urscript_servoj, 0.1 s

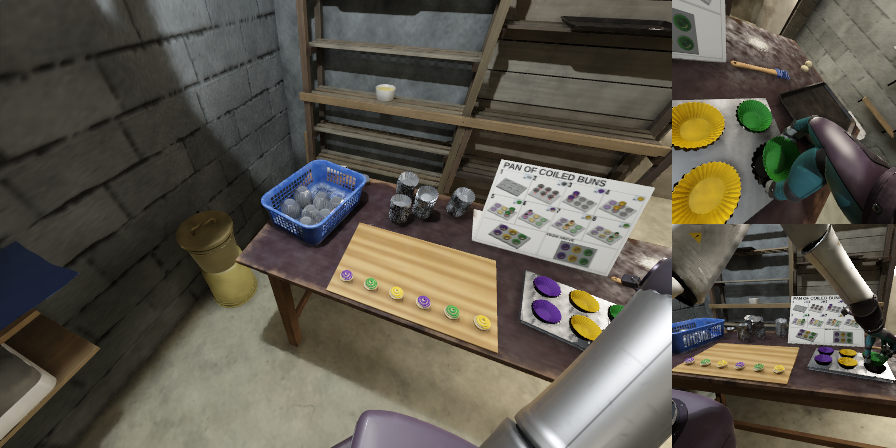R joints 30 51 -15 80 -7 15 30, 541 -436 62, 0 0 -100, 51 -86 0, 60, tips 15 8 124, 24 84 125, 6 83 125, -10 41 64, -21 40 58. Torso joints 705. Camera 19 182 744, 66 26 -70, 36 -93 0
servoj([0.5315, 0.8872, -0.2654, 1.4020, -0.1276, 0.2639, 0.5171])
rq_move(95)
set_thumb([0.015, 0.008, 0.124])
set_index([0.024, 0.084, 0.125])
set_middle([0.006, 0.083, 0.125])
set_ring([-0.010, 0.041, 0.064])
set_little([-0.021, 0.040, 0.058])
set_torso([0.705])

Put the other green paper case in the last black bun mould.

servoj([0.5240, 0.9134, -0.2734, 1.4052, -0.1239, 0.2359, 0.5275])
rq_move(101)
set_thumb([0.015, 0.009, 0.124])
set_index([0.024, 0.082, 0.125])
set_middle([0.006, 0.082, 0.125])
